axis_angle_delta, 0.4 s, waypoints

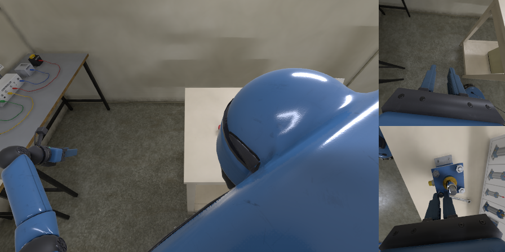R -5 -805 167, 0 0 -100, 66 -75 0, 12. L 722 9 208, 31 -48 -82, -84 -54 0, 30. Base. Head -48 52. Camera 80 -56 876, 41 -46 -79, -74 -67 0

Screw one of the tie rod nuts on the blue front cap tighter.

right position: -0.1 0.7 0.0; rotation: 0.00 0.00 -1.00 51.4; gripper: 0.0
left position: 0.1 0.0 0.0
base: 0.0 0.0 0.0
head: 0.1 0.0
